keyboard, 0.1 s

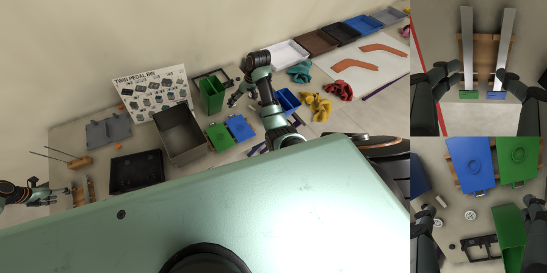R 202 589 480, 0 100 0, -96 0 -27, 126, tips 0 -75 146, 12 74 147, -12 74 147. L -699 725 13, 0 100 0, 90 0 43, 53, tips 0 35 145, 12 -34 146, -12 -34 146. Base. Camera 831, 0 91 42, 100 0 0

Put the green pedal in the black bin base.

L> a3 f9 s4
